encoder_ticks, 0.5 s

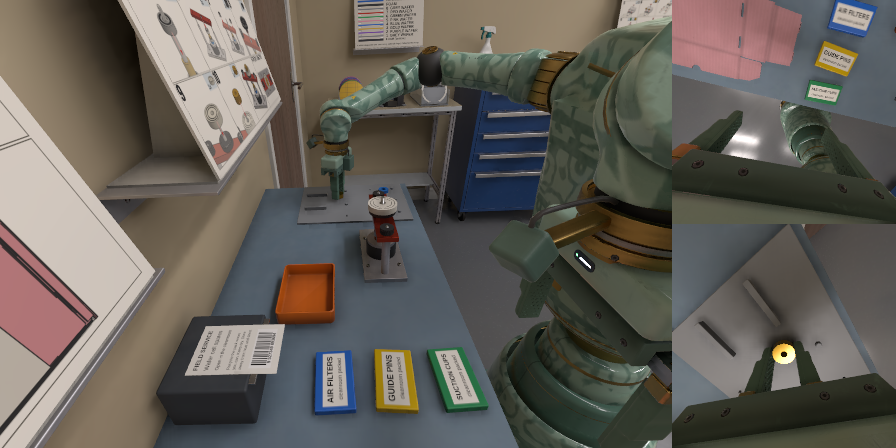R joints 108 56 -118 84 -107 82 -154, 536 -395 24, 1 0 -100, -40 -92 0, 28. L joints 102 69 -74 136 -122 127 -156, 346 272 188, 0 0 -100, 0 -100 0, 110. Torso joints 279. Base. Camera 531 438 434, 2 -85 -53, -100 1 -4
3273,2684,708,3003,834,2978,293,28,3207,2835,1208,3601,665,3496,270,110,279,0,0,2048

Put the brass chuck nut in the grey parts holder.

3268,2684,708,3002,834,2973,294,43,3207,2835,1207,3601,665,3496,269,110,279,0,0,2048
